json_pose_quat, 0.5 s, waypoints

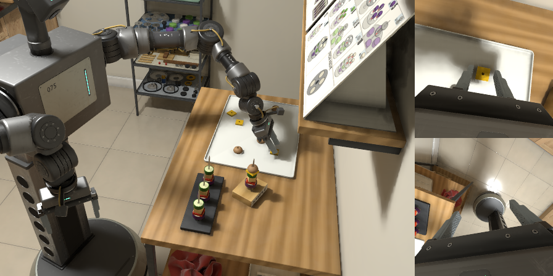R 402 -309 224, 0 0 -100, -57 -82 0, 110. L 690 454 36, 53 12 -84, 22 -97 0, 46. Base. Camera 1005 -741 1053, -35 69 -63, 88 48 3
{"right": {"position": [0.402, -0.309, 0.224], "rotation": [0.001, -0.954, 0.300, 0.000], "gripper": 0.110}, "left": {"position": [0.690, 0.454, 0.036], "rotation": [0.032, -0.953, -0.107, -0.283], "gripper": 0.046}, "base": [0.000, 0.000, 0.000]}

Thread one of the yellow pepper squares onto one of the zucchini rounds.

{"left": {"position": [0.690, 0.454, 0.022], "rotation": [0.032, -0.952, -0.107, -0.284], "gripper": 0.006}}
